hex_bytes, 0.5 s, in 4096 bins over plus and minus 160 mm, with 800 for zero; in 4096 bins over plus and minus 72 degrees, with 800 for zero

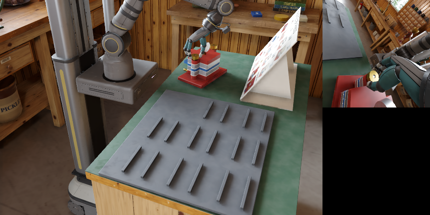R 135 533 1196, 0 100 0, -99 0 -14, 28, tips 12 19 104, 20 59 106, 4 60 106. Base. Camera 657, 0 55 84, 100 1 0

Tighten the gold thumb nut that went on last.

7FD7FD8008008008006E68027AD7FF7ED86D7F980086F7F7800800800
